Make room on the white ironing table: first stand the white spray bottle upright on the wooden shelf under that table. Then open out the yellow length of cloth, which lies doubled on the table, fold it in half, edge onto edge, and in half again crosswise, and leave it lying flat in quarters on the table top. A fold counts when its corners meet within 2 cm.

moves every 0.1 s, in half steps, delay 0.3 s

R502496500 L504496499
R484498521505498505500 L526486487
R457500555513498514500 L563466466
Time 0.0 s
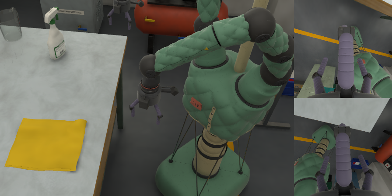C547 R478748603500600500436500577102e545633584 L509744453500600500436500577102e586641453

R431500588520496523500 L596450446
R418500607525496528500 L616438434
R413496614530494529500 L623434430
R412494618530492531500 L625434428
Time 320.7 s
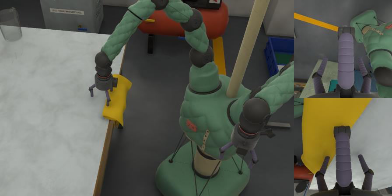C547 R456801524495600501442498419102e516687562 L586746409500600500436500577102e654668462

R423502502
R423502500
R423502500
R423502500
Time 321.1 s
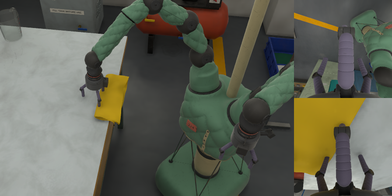C547 R445801524495600501442498419102e510692560 L586746409500600500436500577102e654668462

R425502502
R425502502
R425502502
R423502502
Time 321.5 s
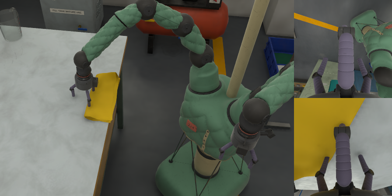C547 R433801524495600501442498419102e504698557 L586746409500600500436500577102e654668462

R425502500
R427502501
R447502500
R470500502
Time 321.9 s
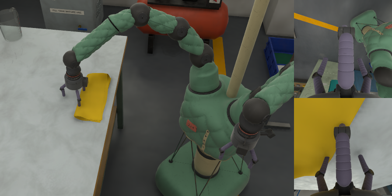C547 R420801524495600501442498419102e497705554 L586746409500600500436500577102e654668462

R488490500
R496480501
R498470500
R500462500
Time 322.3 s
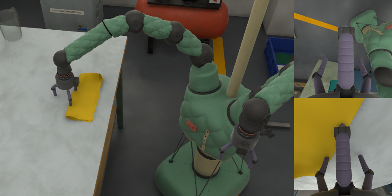C547 R414801524495600501442498419102e494710552 L586746409500600500436500577102e654668462

R500460500
R502460500
R502470502
hold
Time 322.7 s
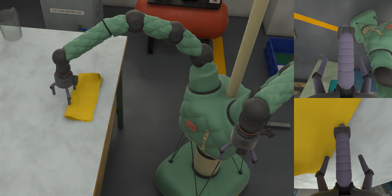C547 R413797524494600501442497419102e495708552 L586746409500600500436500577102e654668462

hold
R502494500
hold
hold
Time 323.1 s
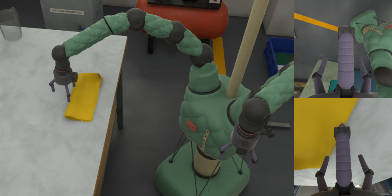C547 R413794524494600501442497419102e496707553 L586746409500600500436500577102e654668462

hold
R508466521
R515438540500504500490
R530430553498516498500
R547446556497530496481
R560470552499540494500
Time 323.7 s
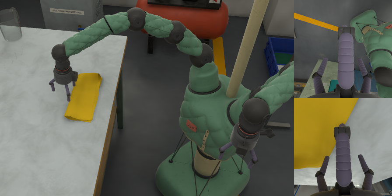C547 R414789527494600501441497419102e497704554 L586746409500600500436500577102e654668462

R566482551499546494471
R570486548499548494500
R572488550499548494482
R572486550499548496500
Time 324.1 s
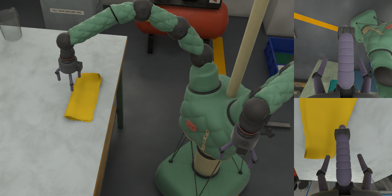C547 R422784535496600501428498431081e503696560 L586746409500600500436500577102e654668462

R570488546499544496500
R551490533499532496500
R530494521
R514496508500508498500
